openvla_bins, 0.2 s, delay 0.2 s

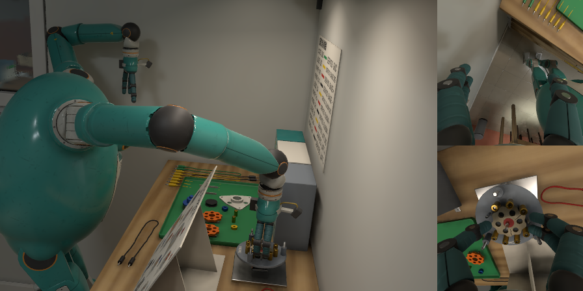R 118 260 1200, -5 92 38, -25 36 -90, 60, tips 0 -39 137, 12 38 139, -12 38 139. L -340 -197 1788, -7 95 31, 34 32 -88, 126, tips 0 75 145, 12 -74 147, -12 -74 147. Base. Camera 691, 7 -95 -31

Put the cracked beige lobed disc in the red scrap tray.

128 131 129 128 128 128 122 128 128 128 128 128 128 128 128 128 128 128 128 128 128 128 255 128 128 128 128 128 128 128 128 128 128 128 128
